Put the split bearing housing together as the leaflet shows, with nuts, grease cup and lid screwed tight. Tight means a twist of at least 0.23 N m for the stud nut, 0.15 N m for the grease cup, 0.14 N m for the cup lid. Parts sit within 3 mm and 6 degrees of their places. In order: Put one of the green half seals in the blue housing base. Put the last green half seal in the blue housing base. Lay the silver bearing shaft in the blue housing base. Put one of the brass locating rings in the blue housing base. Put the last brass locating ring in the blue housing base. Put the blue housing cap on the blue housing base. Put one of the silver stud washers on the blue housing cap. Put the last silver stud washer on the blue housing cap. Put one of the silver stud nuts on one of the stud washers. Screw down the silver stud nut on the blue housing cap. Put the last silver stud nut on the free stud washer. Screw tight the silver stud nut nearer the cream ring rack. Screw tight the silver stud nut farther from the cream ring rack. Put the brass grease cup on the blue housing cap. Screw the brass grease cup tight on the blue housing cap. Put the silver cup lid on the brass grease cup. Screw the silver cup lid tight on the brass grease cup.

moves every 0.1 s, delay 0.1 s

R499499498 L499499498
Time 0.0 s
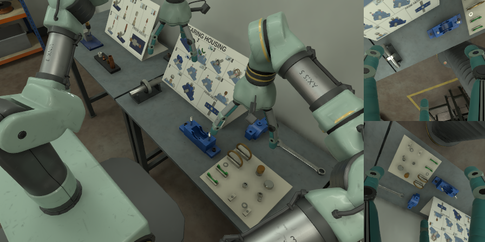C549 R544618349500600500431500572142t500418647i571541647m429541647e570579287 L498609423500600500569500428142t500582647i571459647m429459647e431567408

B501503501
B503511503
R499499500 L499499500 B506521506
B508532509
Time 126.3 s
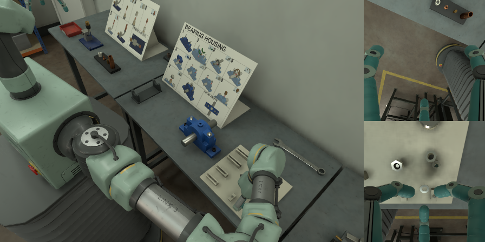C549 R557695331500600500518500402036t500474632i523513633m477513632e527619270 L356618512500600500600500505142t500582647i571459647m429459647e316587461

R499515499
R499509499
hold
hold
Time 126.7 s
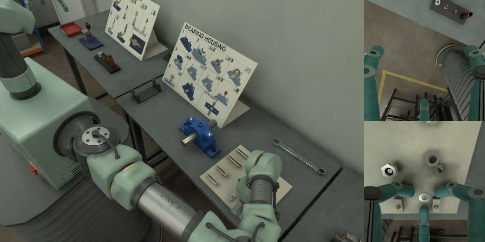C549 R557700331500600500518500402036t500474632i522513632m477513632e528619270 L356618512500600500600500505142t500582647i571459647m429459647e316587461

R499500499
hold
hold
Rt500506501i496498501m504498501
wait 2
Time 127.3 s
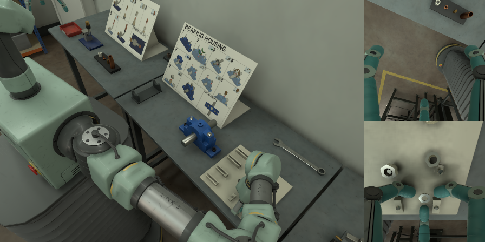C549 R556700331500600500518500402029t500478633i520512632m480511633e528619270 L356618512500600500600500505142t500582647i571459647m429459647e316587461

R500500499t500500499i498499499m502499499
Rt500502498i496497497m504497497
Rm504498497
hold
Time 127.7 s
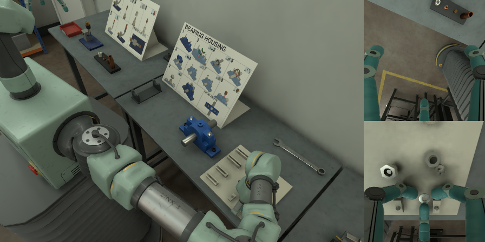C549 R557700331500600500518500402022t500481631i516509630m484509630e528620270 L356618512500600500600500505142t500582647i571459647m429459647e316587461

Rt500502500i498499500m502499500
Rt500498502i502501503m498501503
Rt500498502
hold
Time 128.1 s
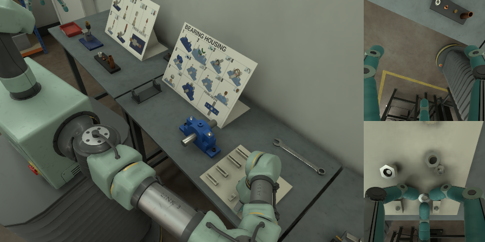C549 R557700331500600500518500402021t500481632i516509632m485509631e528619270 L356618512500600500600500505142t500582647i571459647m429459647e316587461

Rm497502503
Ri501501501m499501501
Rt500501501i499500501m501500501
Rt500505500i496498500m504498500
hold
Rt500505500i496497500m504497500
